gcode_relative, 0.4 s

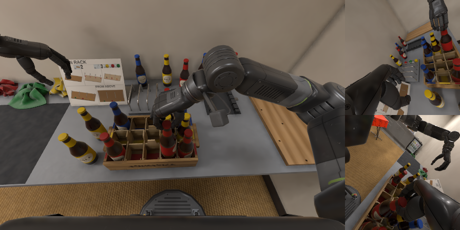R 303 17 1075, 5 5 -100, -3 100 5, 19, tips 16 31 124, 22 65 126, 3 63 125, -13 59 121, -28 60 109. L 443 381 1144, 5 -7 -100, -57 82 -9, 40, tips 15 -19 125, 21 -74 125, 4 -74 126, -13 -75 122, -28 -76 110. Base. Head 0 52. Camera 74 2 1423, 61 0 -79, 0 -100 0

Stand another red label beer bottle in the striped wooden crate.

T1 G91 G1 X-0.2 Y0.3 Z-8.4 A0.0 B0.0 C0.0 S3.9
T2 G91 G1 X0.0 Y0.0 Z0.0 A0.0 B0.0 C0.0 S40.2
